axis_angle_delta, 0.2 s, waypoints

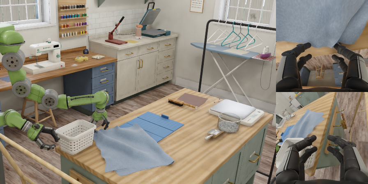R 444 180 1036, 66 53 -53, 28 -83 -48, 28, tips 19 -22 146, 18 22 147, -18 22 147, -18 -22 147. L 331 614 922, -23 13 -96, -32 -95 -5, 60, tips 18 38 147, 18 -38 147, -18 -38 147, -18 38 147. Camera 1706 -711 1924, -58 73 -36, 77 64 5

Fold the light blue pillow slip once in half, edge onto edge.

right position: 0.0 0.1 0.0; gripper: 2.8; thumb: 0.0 0.0 0.0; index: 0.0 0.0 0.0; middle: 0.0 0.0 0.0; ring: 0.0 0.0 0.0
left position: -0.3 0.0 -0.4; rotation: -0.65 0.14 0.74 4.7; gripper: 6.3; thumb: 0.0 0.2 0.1; index: 0.0 0.0 0.0; middle: 0.0 0.0 0.0; ring: 0.0 0.0 0.0
